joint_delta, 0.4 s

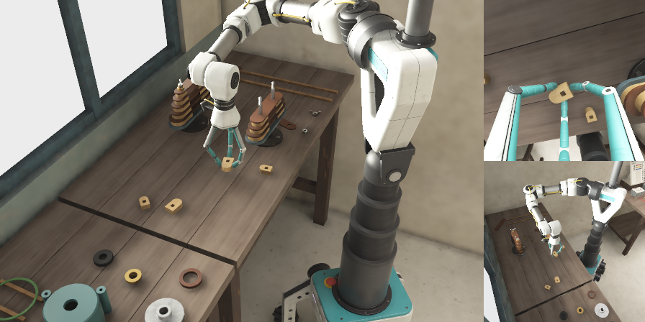R joints 74 63 -88 117 -104 81 44, 399 -229 46, 0 0 -100, -98 -18 0, 32, tips 0 -24 199, 16 10 198, -21 12 199. Torso joints 369. Base. Camera 546 1008 1051, -12 -77 -63, -98 17 -3

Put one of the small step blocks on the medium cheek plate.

R506501504503507509500485t500504499i499500500m504494499
